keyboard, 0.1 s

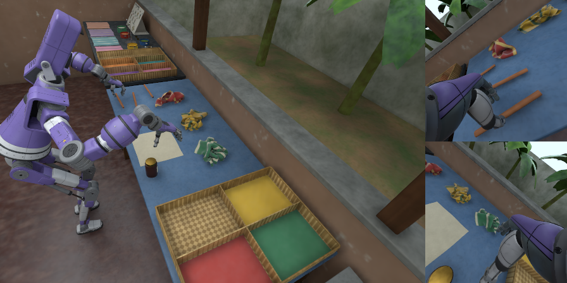R -137 762 844, 0 100 0, 80 0 60, 96, tips 15 -12 123, 21 106 124, 4 106 125, -13 107 122. L -597 965 1538, 0 100 0, -86 0 -52, 36, tips 15 -21 124, 21 -72 125, 4 -73 125, -12 -73 122. Base. Camera 1025, 7 66 75, 99 -11 0

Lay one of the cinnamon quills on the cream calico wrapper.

L> a1 f7 w1 x2 thumb 0 -2 0 index 0 1 0
